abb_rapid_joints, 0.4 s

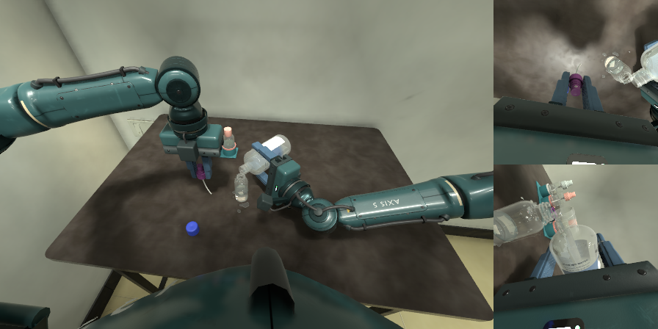R joints 79 35 -117 119 -42 -55 -148, 476 14 100, 77 64 -1, 5 -4 100, 64. L joints 91 41 -85 114 93 -95 72, 405 139 111, 0 0 -100, -1 -100 0, 22. Torso joints 269. Base. Head 5 45. Camera 110 7 442, 70 6 -71, 9 -100 0
T_ROB_R: MoveAbsJ [79.2,34.9,-116.7,119.5,-41.9,-55.4,-148.4], vmax, fine, tool0;
T_ROB_R: g_MoveTo 64.0;
T_ROB_L: MoveAbsJ [91.0,41.2,-85.0,113.6,92.9,-94.9,72.2], vmax, fine, tool0;
T_ROB_L: g_MoveTo 22.3;
Set_torso [268.6];
Set_base [0.0,0.0,0.0];
Set_head [5.0,45.0];

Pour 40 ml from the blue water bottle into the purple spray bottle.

T_ROB_R: MoveAbsJ [79.2,34.9,-116.7,119.8,-41.9,-55.6,-148.6], vmax, fine, tool0;
T_ROB_R: g_MoveTo 54.2;
T_ROB_L: g_MoveTo 0.0;
